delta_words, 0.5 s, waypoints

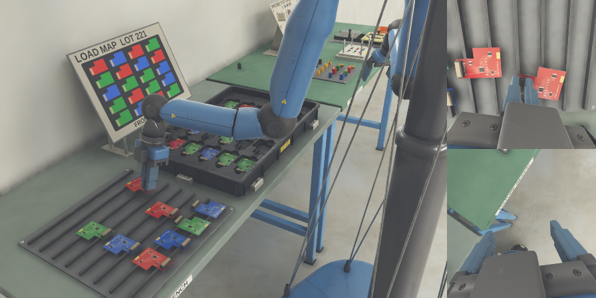R 573 614 1548, -8 90 43, 98 0 20, 94. L -241 677 958, -19 97 -18, -70 0 71, 10. Base. Camera 729, -2 51 86, 100 4 0

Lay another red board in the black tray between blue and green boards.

R right 0 L right 33 up 50 away 64 tipnear 1 cw 17 tipleft 1 close 10 B500500500
